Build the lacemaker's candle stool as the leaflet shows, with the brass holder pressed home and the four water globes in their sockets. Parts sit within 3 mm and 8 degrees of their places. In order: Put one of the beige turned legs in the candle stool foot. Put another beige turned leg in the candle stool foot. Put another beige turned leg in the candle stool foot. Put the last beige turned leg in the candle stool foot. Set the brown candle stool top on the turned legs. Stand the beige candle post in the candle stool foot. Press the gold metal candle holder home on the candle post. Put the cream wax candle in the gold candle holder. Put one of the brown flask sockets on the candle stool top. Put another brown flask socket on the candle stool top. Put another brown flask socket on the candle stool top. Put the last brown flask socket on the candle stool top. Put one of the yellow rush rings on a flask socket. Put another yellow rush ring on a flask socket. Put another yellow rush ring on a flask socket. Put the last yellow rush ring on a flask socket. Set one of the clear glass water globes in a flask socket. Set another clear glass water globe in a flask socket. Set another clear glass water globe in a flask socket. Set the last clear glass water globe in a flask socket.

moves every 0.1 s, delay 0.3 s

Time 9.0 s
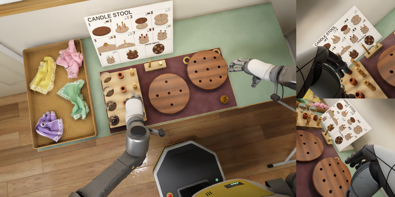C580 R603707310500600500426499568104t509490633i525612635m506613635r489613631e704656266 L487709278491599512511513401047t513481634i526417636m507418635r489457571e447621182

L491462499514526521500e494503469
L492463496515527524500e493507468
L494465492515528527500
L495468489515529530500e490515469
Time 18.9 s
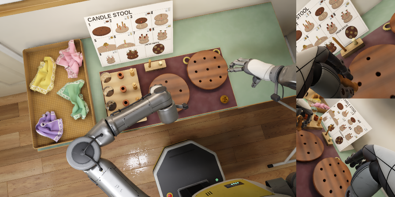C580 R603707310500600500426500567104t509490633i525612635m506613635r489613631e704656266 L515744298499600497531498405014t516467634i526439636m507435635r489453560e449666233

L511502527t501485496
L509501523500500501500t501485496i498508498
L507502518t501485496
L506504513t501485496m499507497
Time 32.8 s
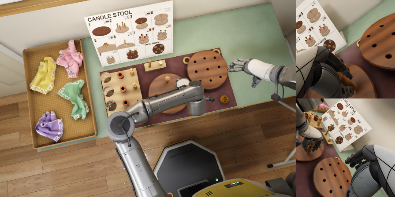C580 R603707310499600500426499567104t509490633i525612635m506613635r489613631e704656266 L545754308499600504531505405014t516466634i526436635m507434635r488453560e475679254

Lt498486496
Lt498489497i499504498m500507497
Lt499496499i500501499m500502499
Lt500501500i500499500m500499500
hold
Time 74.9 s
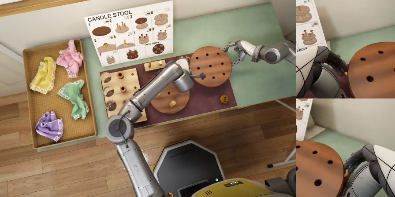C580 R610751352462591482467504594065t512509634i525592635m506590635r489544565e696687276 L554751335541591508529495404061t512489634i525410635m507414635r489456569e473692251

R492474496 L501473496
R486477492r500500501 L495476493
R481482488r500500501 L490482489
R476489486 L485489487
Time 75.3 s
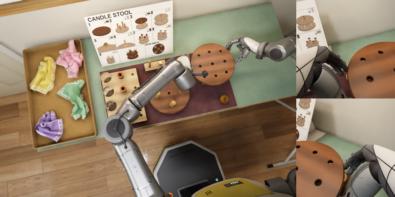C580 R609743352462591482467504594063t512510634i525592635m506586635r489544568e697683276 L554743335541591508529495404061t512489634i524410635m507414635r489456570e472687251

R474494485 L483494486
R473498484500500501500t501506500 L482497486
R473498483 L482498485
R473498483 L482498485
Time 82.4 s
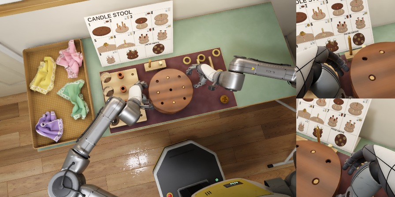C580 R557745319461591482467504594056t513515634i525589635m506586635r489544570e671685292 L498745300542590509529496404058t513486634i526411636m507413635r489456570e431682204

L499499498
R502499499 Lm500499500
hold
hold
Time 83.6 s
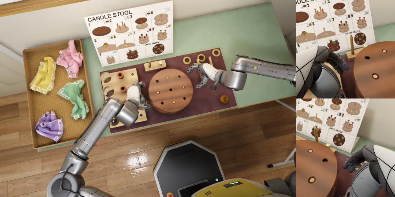C580 R559745319461591482467504594068t512509634i525594635m507593635r489544571e673684291 L496745299542590509529496404069t512492634i526407636m507406635r489456571e431681202

R503498500500499500500 L499493498t501495500i500507500m500507500
R505498500500498501500 L497487498t501491500i500509500m500510500
R508498500500498502500 L496481499500500502500t502490500i500510500m500511500
R511498500500498502500 L495474501499500504500t502490500i500505500m500505500
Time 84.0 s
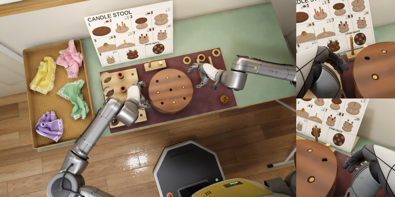C580 R559745319461591482467504594068t512509634i525594635m507593635r489544571e673684291 L496745300542590509529496404068t512492634i526407636m507407635r489456571e431681203

R513496501499497502500 L495469504499500506500t500497500i500505500m500505500
R515495502499496502500 L498468514498500507500t500497500i500504500
R517494502499496503500 L501470526498500509500t500497499i500502499
R519494502499495503500 L507480536498500510500t501484497i499507499m500507498r500500498e520488541
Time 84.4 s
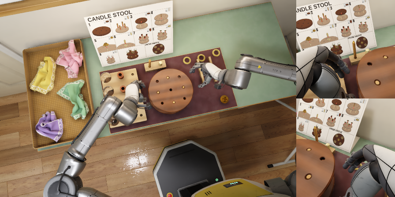C580 R563744320460590481463504593068t512509634i525594635m507593635r489544571e676684290 L494736300539592508529496405044t514479634i526419636m507419635r489456571e430677202

R522492502499495503500e518493489 L512490541498500511500t500499500i500501500m500501500r500501500
R523488501500495503500 L515496544498500512500t500495500i500503500m500503500r500500499
R524485501500495503500 L515497545499499512500t499506501i501497500m500497501r500500501
R524484501499495504500 L514499544499499511500i500498500
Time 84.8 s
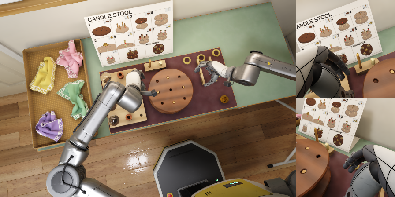C580 R570742321459588477457504590068t512509634i525594635m507593635r489544571e683682286 L494726311527596505530497405029t515470633i525425635m507425634r489456570e435670212

R523483501499495504500 L513500542499499511500
R519483500499494503500 L512504538500500510500
R516483499499494503500 L510509533500500508500
R514484500499495503500 L506517522500500506500
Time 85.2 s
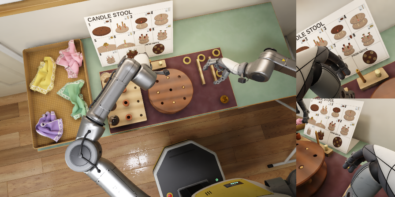C580 R578737322457586474452502587069t512509634i525594635m507593635r489544571e692679280 L499726328513599502531498405035t515474634i526423635m507423635r489457571e448668232

R512486500499496503500 L503523511501500504500
R510488499499496502500 L500525503
R508489498499496502500 L500522500
R506491498500497502500 L499517499
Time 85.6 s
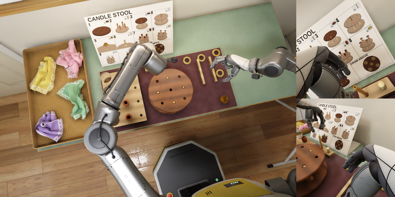C580 R587729322455584469444501583069t512509634i525594635m507593635r489544571e698679275 L503731343501600499531499405037t514476634i525423635m507423635r489457571e461669244

R505493499500498502500 L499513499
R504495499500498501500 L499509499
R502497499 L499505498
L500502498
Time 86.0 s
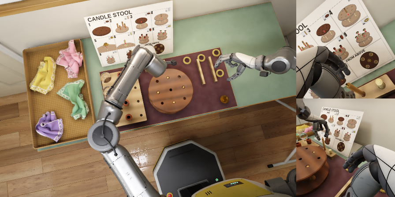C580 R590725322454582466440500580069t512509634i525594635m507593635r489544571e701680272 L503739343500600500531500405037t514476634i525423635m507423635r489457571e463674246

hold
hold
hold
hold
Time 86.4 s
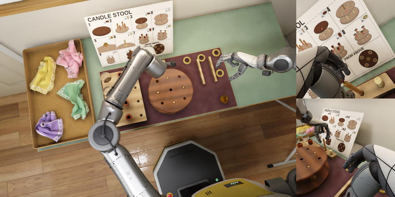C580 R591725322454582466439499579069t512509634i525594635m507593635r489544571e701680271 L502742343500600501531501405037t514476634i525423635m507423635r489457571e463675246

hold
R499498498 L498499498
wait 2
R499499499
hold
Lt500498500m500502500
Lt501495500i500504500m500505500
hold
Lt501496500i500504500m500505500
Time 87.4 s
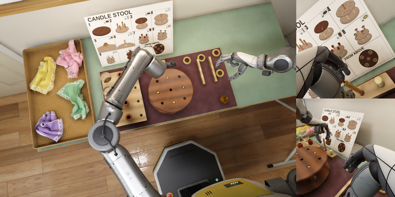C580 R591724322454582466439500579069t512509634i525594635m507593635r489544571e701680272 L502742343500600501531501405037t514476634i525423635m507423635r489457571e463675246

Lt500497500i500504500m500505500
Lt500497500i500504500m500505500
Lt500497500i500504500m500505500
Lt500497500i500504500m500505500
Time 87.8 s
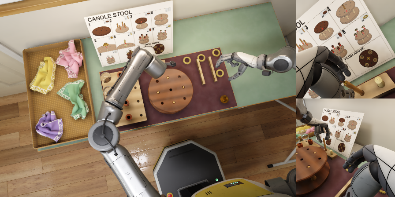C580 R591724322454582466439500579069t512509634i525594635m507593635r489544571e701680272 L502742343500600501531501405027t515471634i525427635m507428635r489457571e463675246

Lt500497500i500504500m500505500
Lt501497500i500504500m500505500
Lt501496500i500504500m500505500
Li500504500m500505500
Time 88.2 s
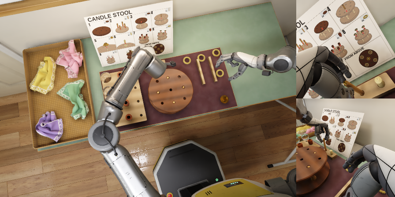C580 R591725322454582466439500579069t512509634i525594635m507593635r489544571e701680272 L502742343500600501531501405018t516467634i525432635m507435635r489457571e463675246

Lt501497500i500504500m500505499
Lt501497500i500504500
L499500498t500501500i500505500m500503500
Lt500497499i500501499m500501499
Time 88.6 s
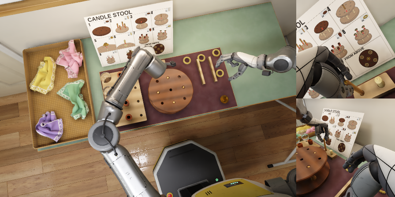C580 R591725322454582466439500579069t512509634i525594635m507593635r489544571e701680272 L502742343500600501531501405008t516463634i525437635m507441636r489457571e463675246

Lt501492498i499502499m500502499r500500497
L500500498t501490498i499501499
Lt501492498i499504499m500502499r500500497
Lt500493498i499506498m500503499r500500497
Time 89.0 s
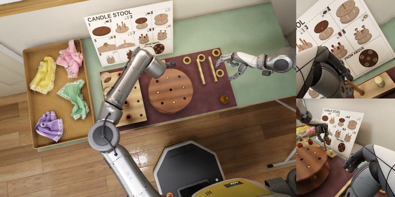C580 R591725322454582466439500579069t512509634i525594635m507593635r489544571e701680272 L502742343500600501531501405004t516463634i526440636m507445635r489457571e463675246

Lt500494498i499507498r500500497
Lt500494498r500500497
Lt500493498m500501500r500499497
hold
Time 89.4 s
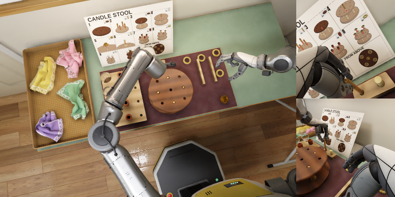C580 R591724322454582466439500579069t512509634i525594635m507593635r489544571e701680272 L502742343500600501531501405001t517460634i526438636m507446634r489457567e463675246

Lt500493498r500499497
hold
hold
Lt500493498m500499500r500499499
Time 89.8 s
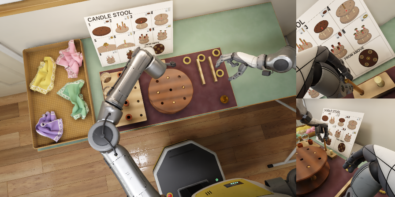C580 R591725322454582466439500579069t512509634i525594635m507593635r489544571e701680272 L502742343500600501531501405001t517460634i526439636m507447634r489456564e463675246

hold
hold
L499498499
L499496499
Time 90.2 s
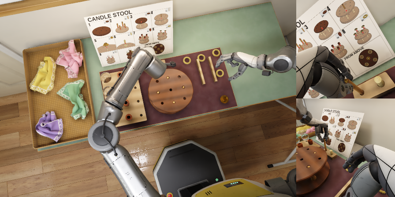C580 R591725322454582466439500579069t512509634i525594635m507593635r489544571e701680272 L502742343500600501531501405001t517460634i526439636m507447634r489455561e463675246

L499493499
L500489499t500493498i498507497r500499499
L500486498t500493498
L500483498t500493498
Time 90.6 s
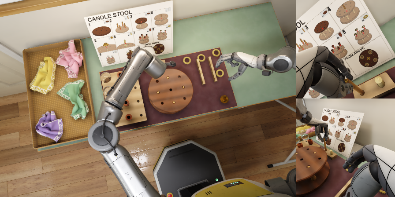C580 R591725322454582466439500579069t512509634i525594635m507593635r489544571e701680272 L502741343500600501531501405001t517460634i526439636m507446634r489454561e463675246

L500480499t500493498
L500476500t500493498
L500472500t500493498
L500470500t500493498m500500501
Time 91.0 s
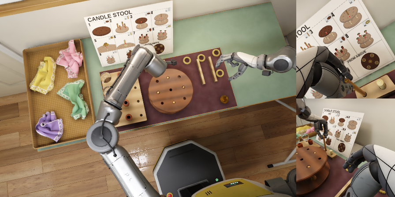C580 R591724322454582466439500579069t512509634i525594635m507593635r489544571e701680272 L502736343500600501531501405001t517460634i526439635m507446634r489453560e462672245

L500467499t500493498
L500466498t500493498
L503466495t500493498
L506468490t500493498
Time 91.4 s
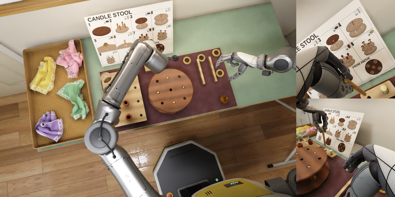C580 R591725322454582466439500579069t512509634i525594635m507593635r489544571e701680272 L503726344500600501531501405001t517460634i526439635m507446634r489453560e462667245

L512477482t500493498
L516488474t500493498
L518495469t500493498
L518497468500500499500t500493498i499508498
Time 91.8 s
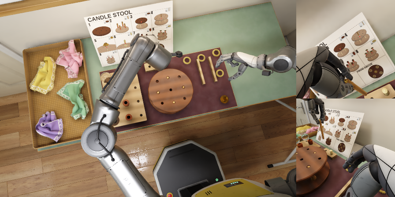C580 R591725322454582465439500579069t512509634i525594635m507593635r489544571e701680272 L505711341500600501531501405001t517460634i526439635m507446635r489453560e462660244

L518499467t499493498m500499500
R499499498500500500500 L519500468500500499500t499493498i498508497
L519501468t499493498
L518500469500500499500t499493498i498507497
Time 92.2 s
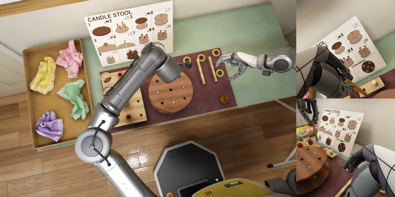C580 R591725322454582465439500579069t512509634i525594635m507593635r489544571e701680272 L512709329501600502531502405001t517460634i526439636m507446635r489453560e459656241

L517500470t499493498e498501499
L516500473t499493498
L514501476500500500500t499493498
L512501479t499493498
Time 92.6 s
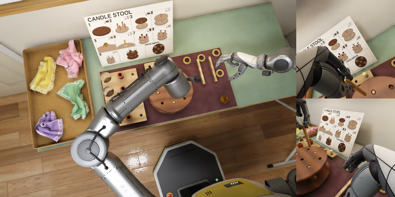C580 R591725322454582465439500579069t512509634i525594635m507593635r489544571e701680272 L521709316502600503531502405001t517460634i526439635m506446635r489453560e457654238

L510502482500500499500t499493498
L507504486t499493498
R499499499 L504506491t499493498
L502507495t499493497
